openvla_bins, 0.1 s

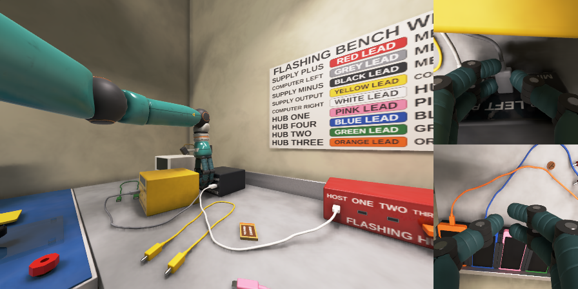R 479 -48 -24, 0 100 0, -85 0 53, 4, tips 0 -11 146, 12 10 147, -12 10 147. L -49 136 533, 6 100 -4, -56 6 82, 9, tips 0 13 145, 12 -12 146, -12 -15 147. Base. Head 22 0. Camera 186, 0 -100 0

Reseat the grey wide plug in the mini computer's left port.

128 128 128 128 128 128 9 128 128 128 128 128 128 128 128 128 126 128 127 128 128 128 0 128 128 128 128 128 128 128 128 128 128 128 128 128 128
